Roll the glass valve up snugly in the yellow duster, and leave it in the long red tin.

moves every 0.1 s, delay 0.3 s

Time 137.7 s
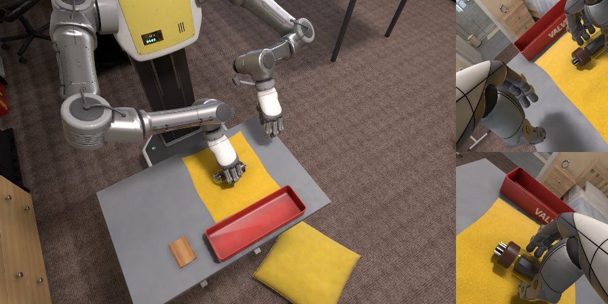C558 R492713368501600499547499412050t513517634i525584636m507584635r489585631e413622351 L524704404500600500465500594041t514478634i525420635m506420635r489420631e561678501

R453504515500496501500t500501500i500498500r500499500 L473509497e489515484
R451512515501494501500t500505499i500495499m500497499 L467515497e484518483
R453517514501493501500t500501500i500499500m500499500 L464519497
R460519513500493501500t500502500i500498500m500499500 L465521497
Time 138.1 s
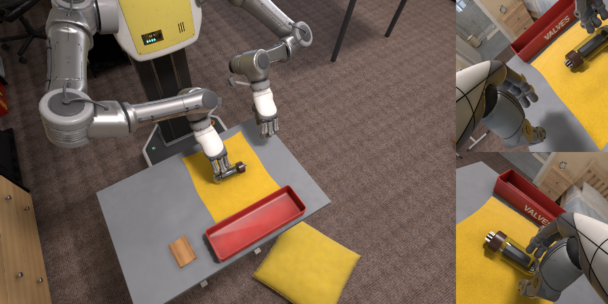C558 R481706373501600499548499412043t514522634i525581636m507582635r489581631e405617349 L519705404500600499465500594041t514478634i525420635m506420635r489420631e558681498

R468519511500494501500t500498500i500502500 L472521498
R481517507500496501500t500499500m500499500 L483519500
R491515504 L492516501
R497511502500499500500 L497512501
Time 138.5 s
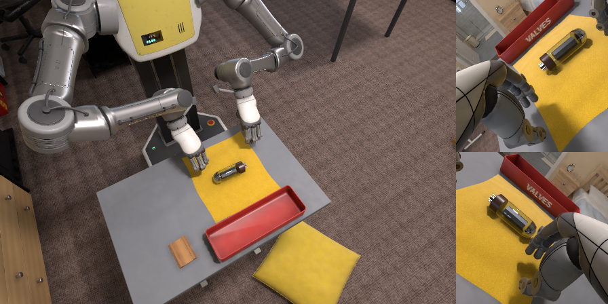C558 R463712379500600500556499417040t514523634i525578635m507580635r489580631e394620347 L505712403500600500465500594041t514478634i525420635m506420635r489420631e550690492

R499507501 L500507500
hold
R500502500
R500502500t500499501
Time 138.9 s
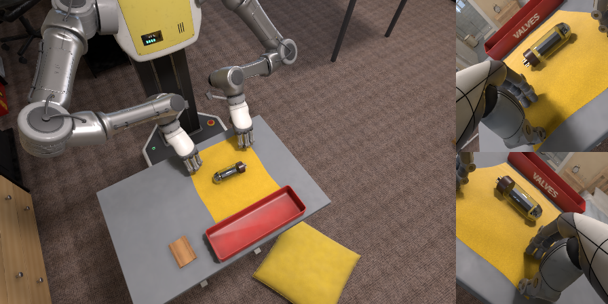C558 R457719381500600500560500420041t514522634i525579635m507580635r489580631e390625347 L501719403500600500465500594042t514479634i525420635m506420635r489420631e546693493

hold
Rt500500501i500499501m500499501r500498500 Lt500497500i500502500m500501500r500502500
Rt501503500i500496500m500496500r500495500 Lt501494500i500505500m500505500r500505500
Rt501505500i500495500m500495500r500495500
Ri500494500m500495500r500495500 Li500505500m500505500r500505500
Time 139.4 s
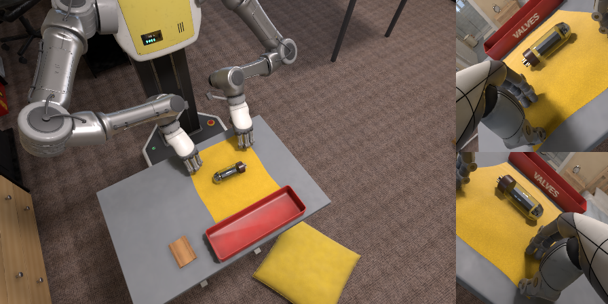C558 R457719381500600500560500420041t514522634i525579635m507579635r489580631e390625347 L501719403500600500465500594042t514479634i525420635m506420635r489420631e546693493

Rt501505500i500495500m500495500r500495500 Lt501494500i500505500m500505500r500505500
Rt501505500i500495500m500495500r500495500 Lt501494500i500505500m500505500r500505500
Rt501505500i500495500m500495500r500495500 Lt501494500i500505500m500505500r500505500
Rt501505500i500495500m500495500r500495500 Lt501493500i500505500m500505500r500505500
